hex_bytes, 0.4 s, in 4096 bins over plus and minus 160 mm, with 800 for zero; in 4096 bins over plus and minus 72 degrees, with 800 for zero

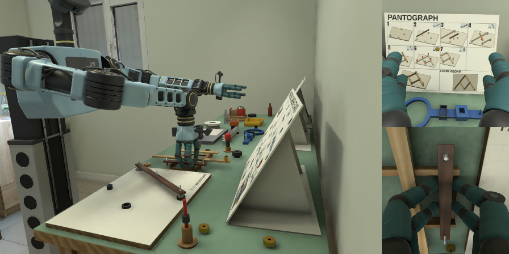R -25 311 919, 0 100 0, -37 0 -93, 15, tips 19 -15 131, 19 16 132, -19 16 131, -19 -16 131. L 238 111 1338, 93 13 -35, -35 0 -94, 112, tips 19 66 131, 19 -66 131, -19 -66 131, -19 66 131. Base. Camera 326, -1 20 98, 100 5 0

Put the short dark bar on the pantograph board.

800800800800800800FEC8008B979A8006D07508006D475380092A754800800800800800800000800800800800800800800800800800800800800800800
